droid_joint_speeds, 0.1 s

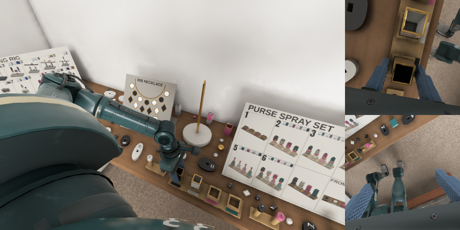R joints -21 137 35 116 -49 77 -137, 373 -242 413, 0 0 -100, 0 -100 0, 110. L joints 54 67 -93 115 67 -51 -24, 343 249 44, 6 -24 -97, -96 -26 0, 46. Torso joints 450. Base. Head 42 42. Camera 91 56 625, 55 50 -67, 67 -74 0

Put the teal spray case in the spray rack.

[-0.01, 0.01, 0.00, -0.01, 0.00, 0.00, 0.00, 0.00, 0.23, 0.26, 0.18, 0.37, 0.26, -0.33, -0.01, 0.59, -0.001, 0.000, 0.000, 0.00, 0.00, 0.00]
